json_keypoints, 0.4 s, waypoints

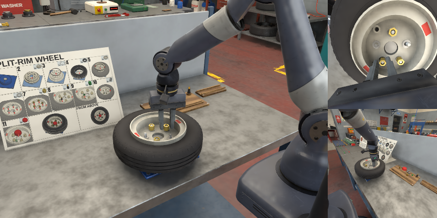R 438 215 86, 0 0 -100, 38 93 0, 23. Base. Camera -202 661 573, 73 -49 -48, -55 -83 2
{"arm": {"points": [438.6, 215.7, 206.4, 430.0, 195.1, 86.6, 446.4, 235.3, 86.3]}, "base": [0.0, 0.0, 0.000]}

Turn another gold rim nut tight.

{"arm": {"points": [438.2, 214.4, 206.7, 435.3, 199.3, 86.7, 441.0, 230.2, 86.8]}}
